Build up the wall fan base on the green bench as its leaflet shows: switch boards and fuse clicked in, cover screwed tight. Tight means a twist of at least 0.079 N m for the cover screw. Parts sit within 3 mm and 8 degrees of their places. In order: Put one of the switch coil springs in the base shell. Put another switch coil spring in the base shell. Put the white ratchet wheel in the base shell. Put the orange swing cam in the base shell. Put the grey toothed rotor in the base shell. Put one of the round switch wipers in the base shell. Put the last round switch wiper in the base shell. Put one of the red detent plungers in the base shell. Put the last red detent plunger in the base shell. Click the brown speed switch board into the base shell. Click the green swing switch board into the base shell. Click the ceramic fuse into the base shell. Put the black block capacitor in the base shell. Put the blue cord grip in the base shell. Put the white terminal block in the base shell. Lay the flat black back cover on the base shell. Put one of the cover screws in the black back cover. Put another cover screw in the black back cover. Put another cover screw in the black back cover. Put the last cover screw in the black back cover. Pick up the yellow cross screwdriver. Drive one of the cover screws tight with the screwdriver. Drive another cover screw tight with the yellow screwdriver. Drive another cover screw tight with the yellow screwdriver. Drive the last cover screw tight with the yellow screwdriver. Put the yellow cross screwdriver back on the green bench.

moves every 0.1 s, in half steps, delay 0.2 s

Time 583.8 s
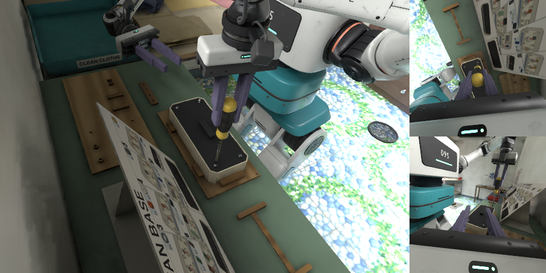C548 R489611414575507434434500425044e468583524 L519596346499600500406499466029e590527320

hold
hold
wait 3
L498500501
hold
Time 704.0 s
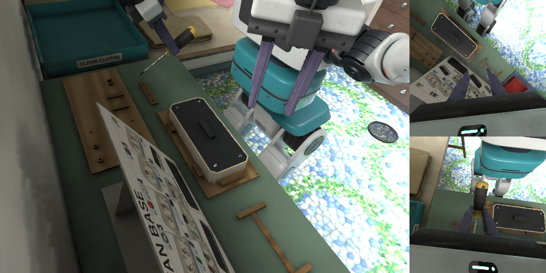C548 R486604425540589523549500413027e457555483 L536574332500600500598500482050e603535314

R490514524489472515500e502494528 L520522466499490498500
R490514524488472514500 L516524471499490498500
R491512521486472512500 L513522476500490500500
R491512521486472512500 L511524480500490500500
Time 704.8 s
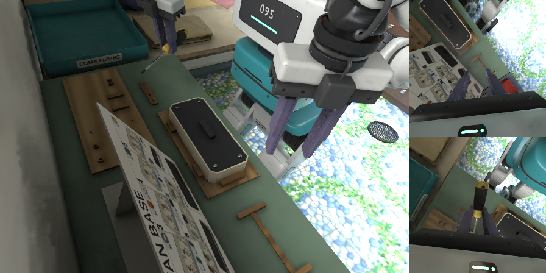C548 R482610434511598515582500443027e459553497 L544585319501600501600499497050e613544311

R492514523491468504500 L500518500
R490514524492468503500 L500516500500498500500
R492514523491468501500 L502514499
R493518522491468501500 L500512500
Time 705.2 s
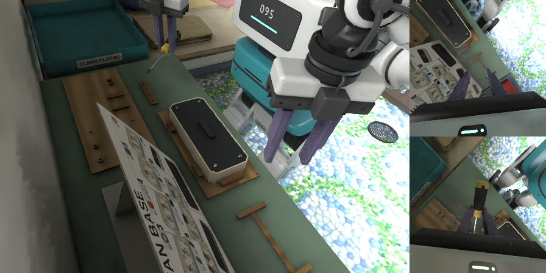C548 R480614439503600508594500467027e461557508 L544590318501600500600499500050e614547310

R492522520491466501500 L498508501
R492524520493466500500 L500506500
R494526519496468501500
R494526516497468500500
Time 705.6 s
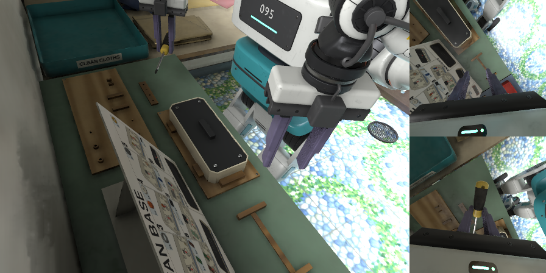C548 R478617443501600502599499489027e463561515 L544592318501600500600499500050e614548310

R493528515498466501500
R495528513500466500500
R496526512500466500500
R497526510500466500500
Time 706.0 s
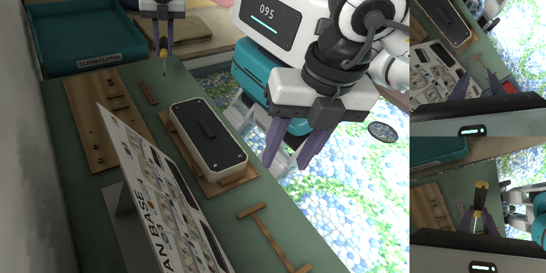C548 R477623447500600499599500515027e466566522 L544592318501600500600499500050e614548310

R499530508500466500500
R498538504500470500500
R497546502500474500500
R500548503500480500500
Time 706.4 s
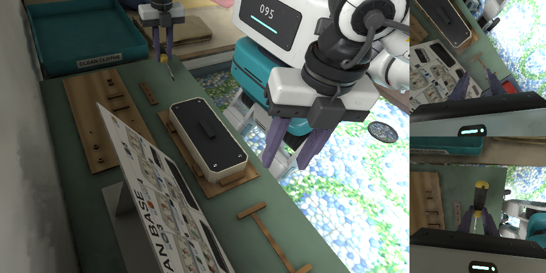C548 R477630449501600500591499541027e468569525 L544592318501600500600499500050e614548310

R501544502498488501500
R501536502498494501500
R500526503
R500514500
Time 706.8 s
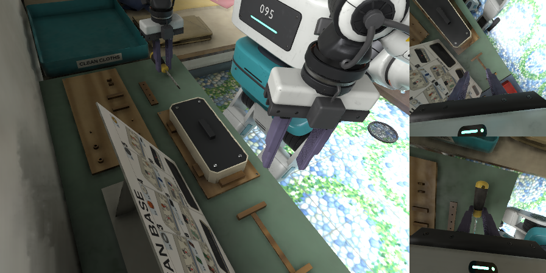C548 R477640449501600500584500554027e468572526 L544592318501600500600499500050e614548310

R500504500
hold
hold
R500500500
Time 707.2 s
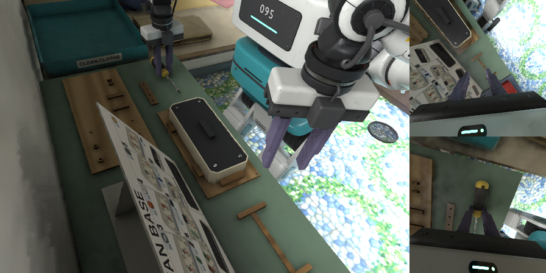C548 R477644450501600499584500555027e468573526 L544592318501600500600499500050e614548310

R499504498
R499506498
R500506500
R501506502
R502504499
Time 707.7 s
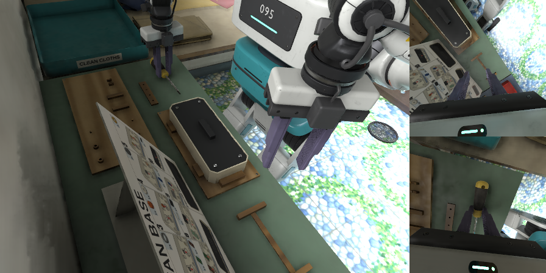C548 R476645450501600499584500555027e468574526 L544592318501600500600499500050e614548310

R500504497
R499504498
R500504500
hold
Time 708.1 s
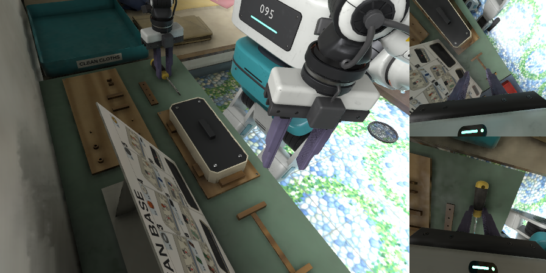C548 R477646449501600499584500555027e468574526 L544592318501600500600499500050e614548310

R500502500
R500500500
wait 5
R500500500500500500514
R500500500500500500505
hold
hold
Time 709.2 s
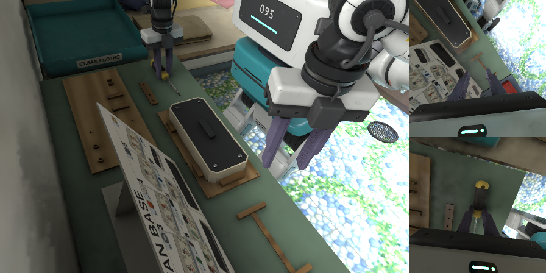C548 R477646449501600499584500555027e468574526 L544592318501600500600499500050e614548310

R500500500500500500497
hold
hold
hold
hold
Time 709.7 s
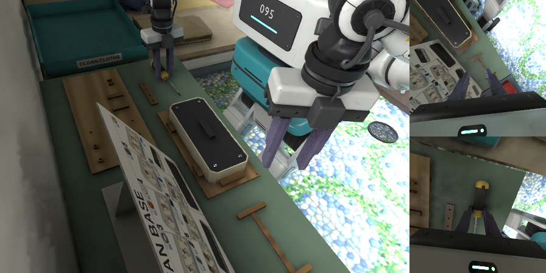C548 R477646449501600499584500555032e468574526 L544592318501600500600499500050e614548310

hold
R500500500500500500508
hold
hold
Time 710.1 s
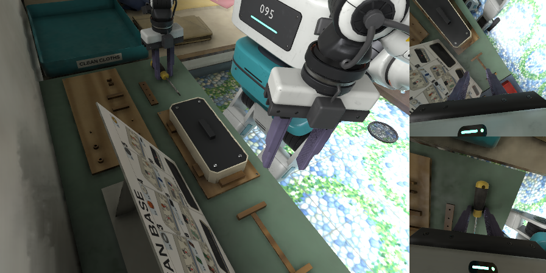C548 R477646449501600499584500555046e468574526 L544592318501600500600499500050e614548310

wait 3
R500488500500500500504
R500470500
R500450500
R498434501
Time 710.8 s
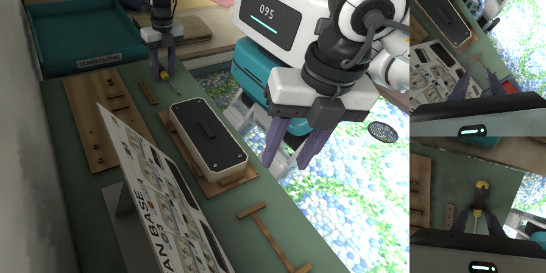C548 R477644449500600499584500555046e468574526 L544592318501600500600499500050e614548310

R493422497
R487420492
R484422492
R484428492
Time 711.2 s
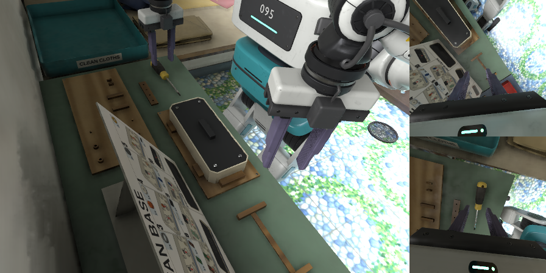C548 R475629449500600499584500555050e468570526 L544592318501600500600499500050e614548310

R489446491
R493466493
R496484498
hold
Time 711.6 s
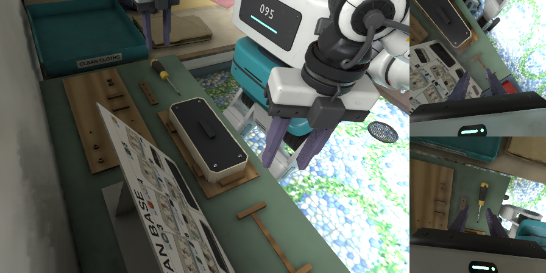C548 R473615447501600499584500555050e466566522 L544592318501600500600499500050e614548310

R500500500
hold
hold
hold
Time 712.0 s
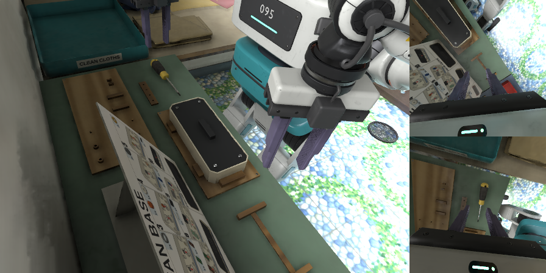C548 R472614447501600499584500555050e466565521 L544592318501600500600499500050e614548310

hold
hold
hold
hold
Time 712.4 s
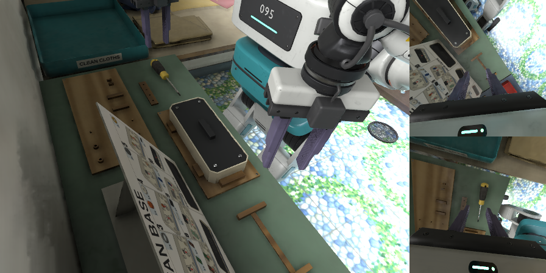C548 R472614447501600499584500555050e466565521 L544592318501600500600499500050e614548310

done
